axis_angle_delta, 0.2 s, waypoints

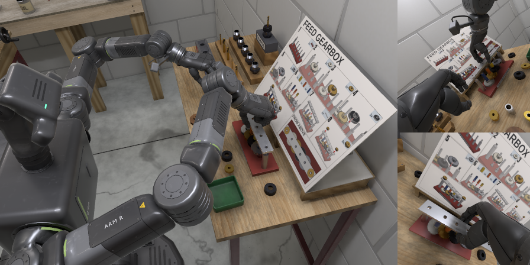R 596 150 116, 0 3 -100, 100 5 1, 26, tips 15 26 124, 23 67 126, 6 67 125, -10 43 56, -22 42 51. L 499 326 141, 40 -22 -89, -79 42 -46, 27, tips 15 -25 125, 24 -68 126, 7 -68 125, -10 -41 66, -21 -39 60. Base. Camera 404 -448 782, 2 67 -74, 98 -14 -10

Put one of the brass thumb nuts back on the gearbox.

right position: 0.0 0.0 -0.1; rotation: -0.99 0.12 0.03 0.4; gripper: 1.2; thumb: 0.1 2.4 -0.8; index: -0.2 -1.4 -0.4; middle: 0.0 -0.9 -0.3; ring: 0.0 0.0 0.0; little: 0.1 -0.1 0.1
left position: 0.0 -0.1 0.0; gripper: 2.8; thumb: 0.0 -0.1 0.0; index: 0.0 0.0 0.0; middle: 0.0 0.0 0.0; ring: 0.0 0.1 0.0; little: 0.0 0.0 0.0
base: 0.0 0.0 0.0
